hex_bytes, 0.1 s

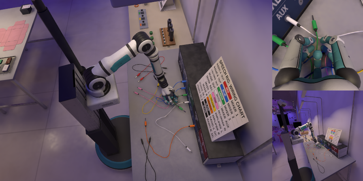R 126 1352 724, 39 74 -55, -83 54 14, 26, tips 0 -25 147, 23 -8 147, 10 14 147, 12 -17 93, -17 -6 147. Base. Camera 2225, -11 84 53, 99 13 0

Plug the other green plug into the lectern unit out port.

800800800800800800E2F8008008008008008007EF7F37F08008008008148087EA800800800
